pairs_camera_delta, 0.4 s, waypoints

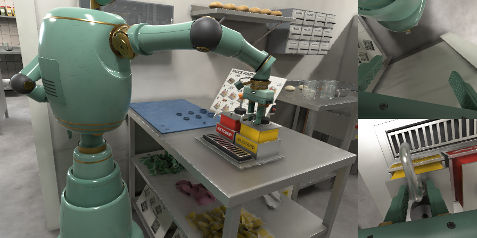R 288 2 922, -5 95 31, -47 -29 83, 30. L -560 105 1367, -6 94 33, -98 -11 14, 110. Base. Camera 1271, 5 -95 -32

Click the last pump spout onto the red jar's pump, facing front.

R: position x=-23 y=-58 z=+20 rotation rx=+0.0 ry=+0.1 rz=-0.1 grip=+3 | L: position x=+0 y=+0 z=+0 | base forward=+0 left=+0 turn_left=+0.0
